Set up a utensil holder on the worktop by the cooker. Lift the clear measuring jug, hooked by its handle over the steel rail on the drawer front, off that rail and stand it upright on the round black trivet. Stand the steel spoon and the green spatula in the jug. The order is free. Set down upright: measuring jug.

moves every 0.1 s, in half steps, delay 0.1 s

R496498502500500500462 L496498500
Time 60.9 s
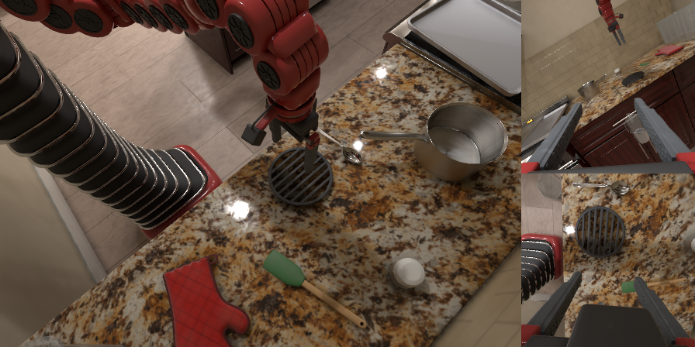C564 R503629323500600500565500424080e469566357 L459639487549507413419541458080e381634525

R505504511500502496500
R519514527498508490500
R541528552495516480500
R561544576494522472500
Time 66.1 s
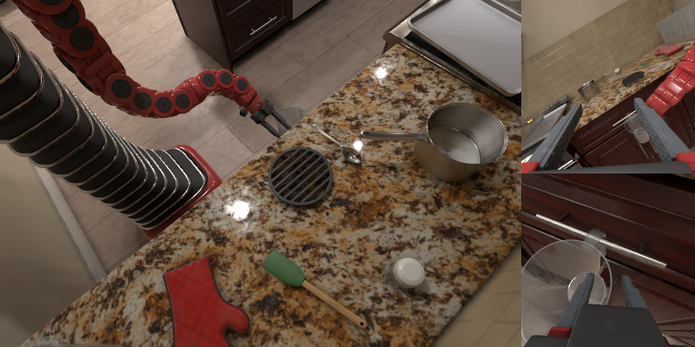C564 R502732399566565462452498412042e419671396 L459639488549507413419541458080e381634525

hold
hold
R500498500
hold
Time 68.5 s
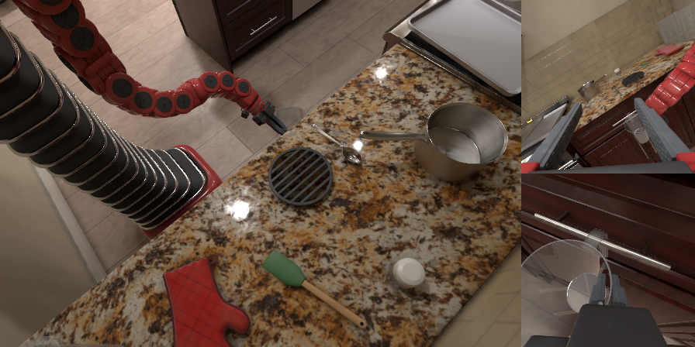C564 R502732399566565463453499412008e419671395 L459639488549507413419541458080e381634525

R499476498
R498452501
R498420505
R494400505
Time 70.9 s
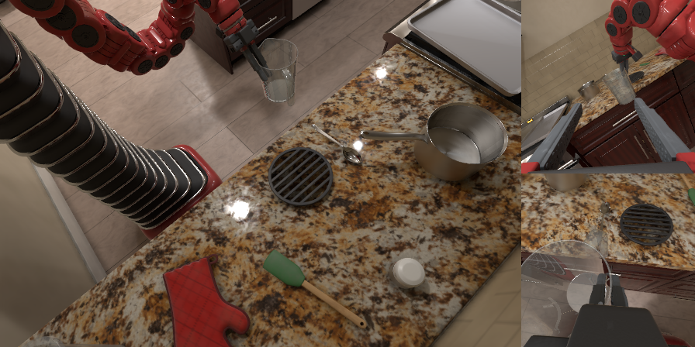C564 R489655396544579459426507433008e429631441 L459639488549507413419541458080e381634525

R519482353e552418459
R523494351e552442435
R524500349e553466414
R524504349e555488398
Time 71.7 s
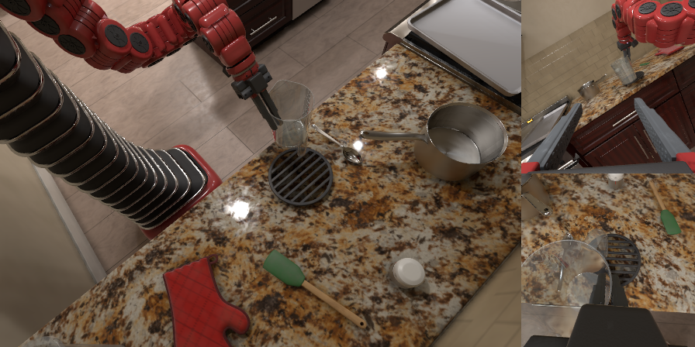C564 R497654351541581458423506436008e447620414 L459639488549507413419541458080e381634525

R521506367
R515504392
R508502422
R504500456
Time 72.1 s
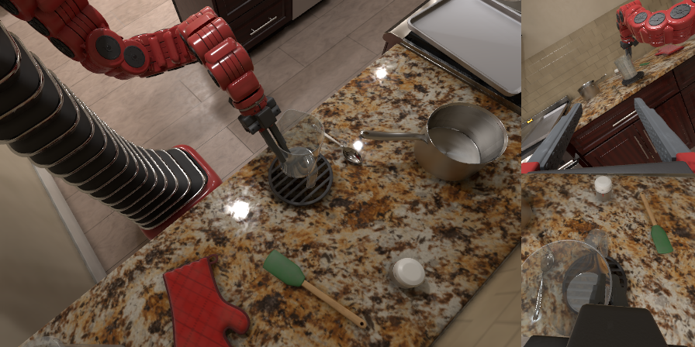C564 R500655331541581458423506436008e451622396 L459639488549507413419541458080e381634525

hold
hold
hold
hold
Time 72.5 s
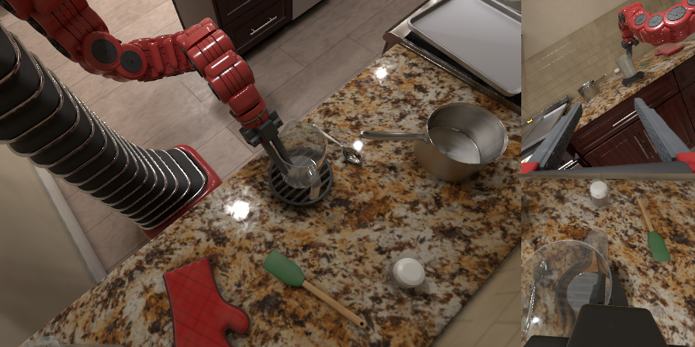C564 R501656327542581458423507436008e451622394 L459639488549507413419541458080e381634525

hold
hold
R496494500
hold
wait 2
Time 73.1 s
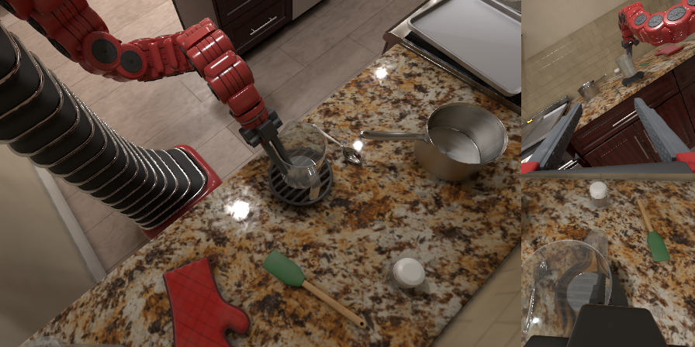C564 R501656327542581458423507436008e451622394 L459639488549507413419541458080e381634525

hold
R496510502
R495522502
R495532502
R495534502
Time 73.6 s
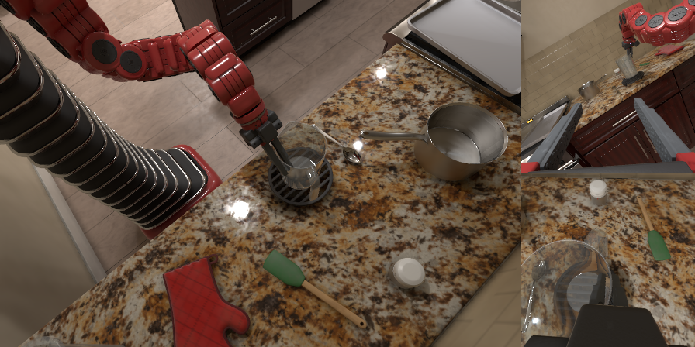C564 R501659327542581458423507436008e450624394 L459639488549507413419541458080e381634525

R495524502
hold
hold
hold
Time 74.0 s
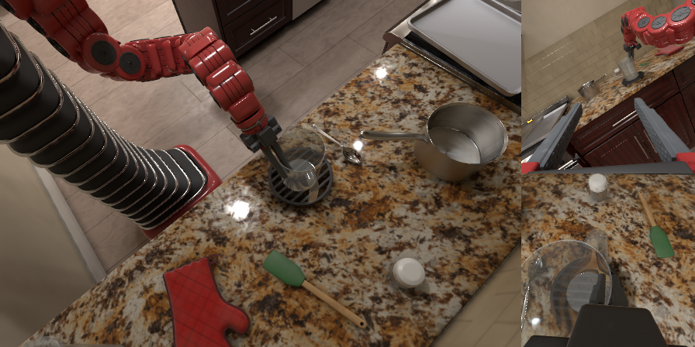C564 R500662327542580459423508436008e449626395 L459639488549507413419541458080e381634525

hold
R498500501500500500527
hold
hold
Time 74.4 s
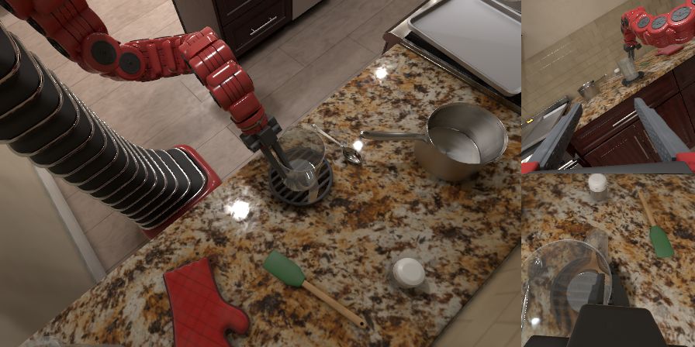C564 R500662327542581459423507436025e449626395 L459639488549507413419541458080e381634525

hold
hold
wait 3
R491480504
R483460512
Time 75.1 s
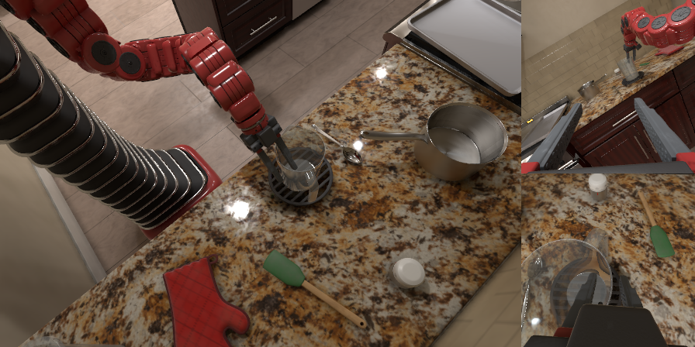C564 R500662327542581459423507436035e449626395 L459639488549507413419541458080e381634525

R475438522
R470424531e509448535
R472418544e510440546
R476422557498500501500e508438562
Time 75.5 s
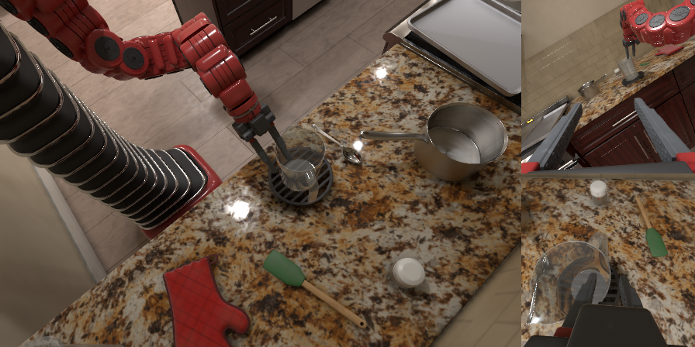C564 R496651331543580458423508436035e450619399 L459639488549507413419541458080e381634525

R490446584e495462586
R507470607496500502500e485480603
R521494624495500502500
R530508634495498502500
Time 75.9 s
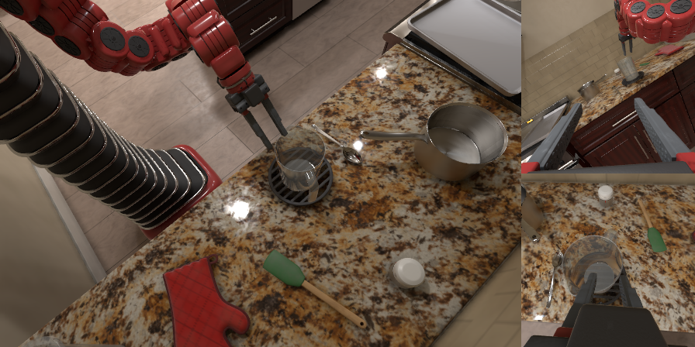C564 R496645346543580457424506436035e449614414 L459639488549507413419541458080e381633525

R537524630492498501500
R545538622
R555558607493500499500
R563572590493500499500
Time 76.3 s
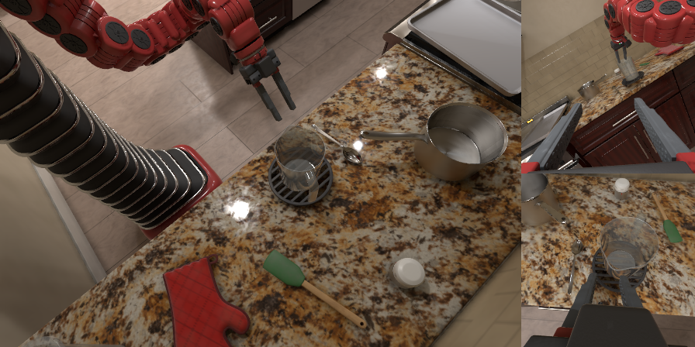C564 R503650365542578454424503435035e444620427 L459639488549507413419541458080e381634525

R568588572492500497500
R572600557
R571606540494498496500
R567604527
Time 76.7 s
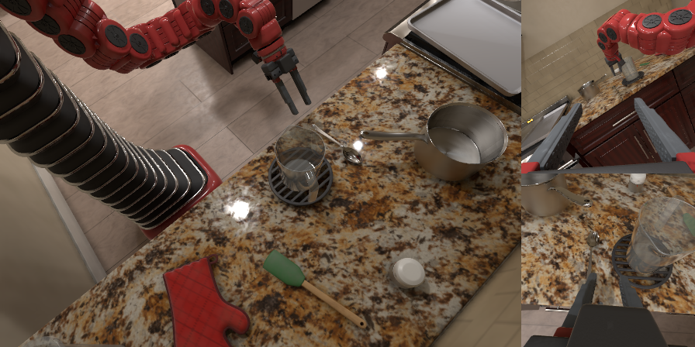C564 R515665376542576450423500436035e444631428 L459639488549507413419541458080e381634525

R554590517497498497500
R543568511
R525540506
R512518501
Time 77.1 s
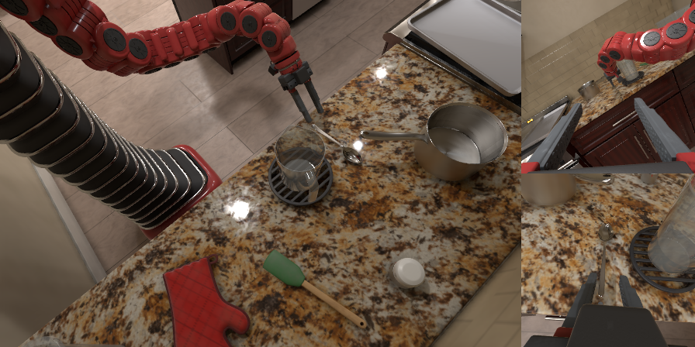C564 R523677378542574448423499436035e446638424 L459639488549507413419541458080e381634525

hold
hold
hold
R507514492
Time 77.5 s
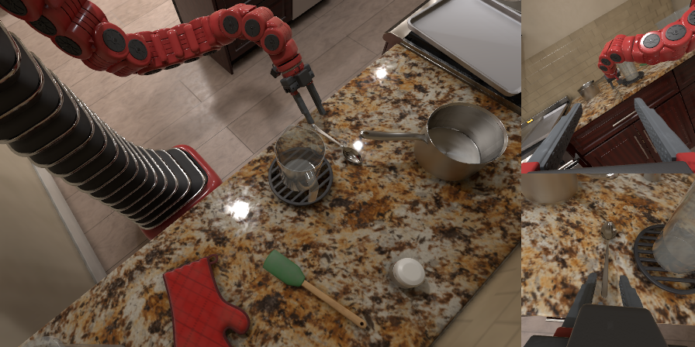C564 R523678378543574449424500436035e446638424 L459639488549507413419541458080e381634525

R515532484
R521550479
R521556477e513522466 Le500496504
R516554482e508520470 Le500496504
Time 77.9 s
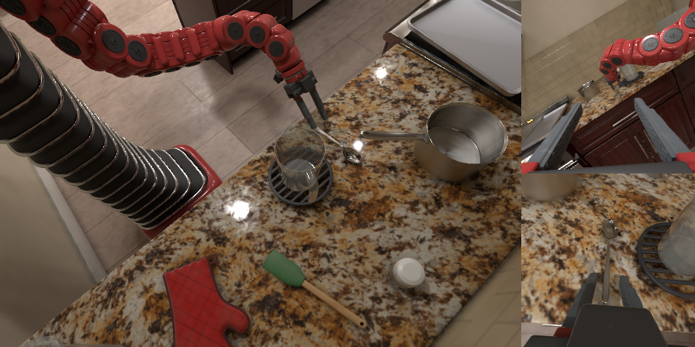C564 R526685376543574448423499436035e448641420 L459639488549507413419541458080e381634525

R508546488e505518478
R503528492e502512486 Le503496507
Re499506494
R500504500
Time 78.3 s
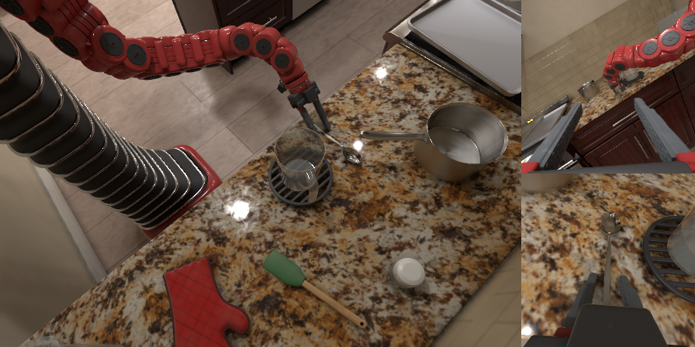C564 R527691374543574449423500436035e449644417 L459639488549507413419541458080e381633525

hold
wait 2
R498498501500500500466
hold
hold
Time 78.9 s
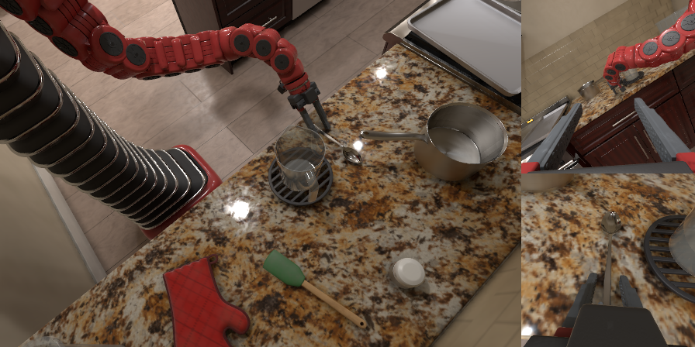C564 R528691374543574449424500435034e449644417 L459639488549507413419541458080e381633525

hold
hold
hold
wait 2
R499480487503504497500
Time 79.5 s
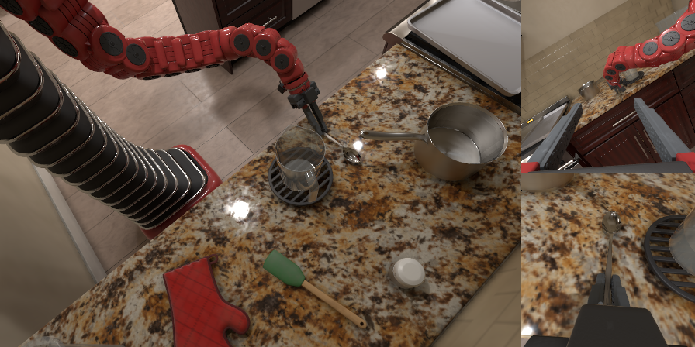C564 R528691374543574449424500435010e449644417 L459639488549507413419541458080e381634525

R497456475506510493500
R497422455511518486500
R497400444513524481500
R500394441518532476500
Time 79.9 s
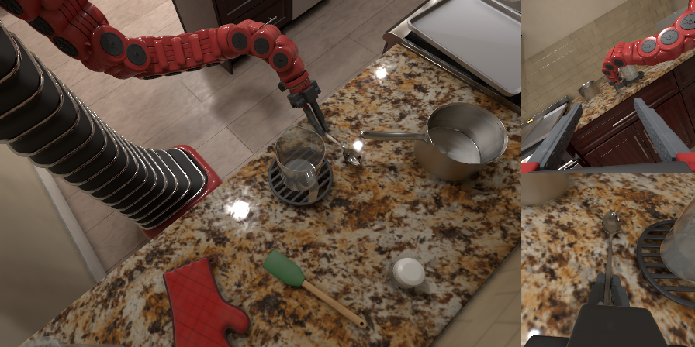C564 R527682369544575450419508441010e450640416 L459639488549507413419541458080e381634525

R503402444520534476500
R505410447523538474500
R508416450523538472500e529452472
R507418453523538472500e527450472 Le500494504
